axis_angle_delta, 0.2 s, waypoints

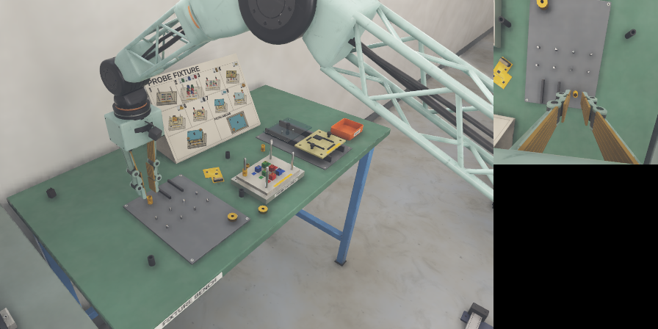R 1027 141 70, 0 0 -100, -1 100 0, 29. Base. Camera 277 534 710, 55 -60 -57, -73 -68 1

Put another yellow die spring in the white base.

position: -0.1 -0.1 -1.7; rotation: 0.78 -0.62 0.07 0.1
base: 0.0 0.0 0.0
